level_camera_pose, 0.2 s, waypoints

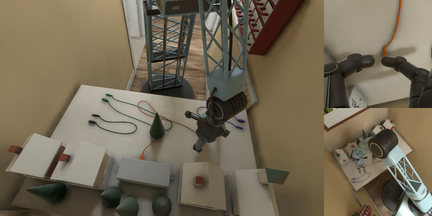R 188 626 246, -1 100 1, 54 -1 84, 12, tips 0 -19 158, 30 125 157, 0 16 160, -30 125 157. Base. Camera 676, 2 84 54, 100 -2 0
R547656312499600501554499584012t500500500i500500500m500500500r500500500 B500500500

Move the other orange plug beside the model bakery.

R550658314500600500545500589011
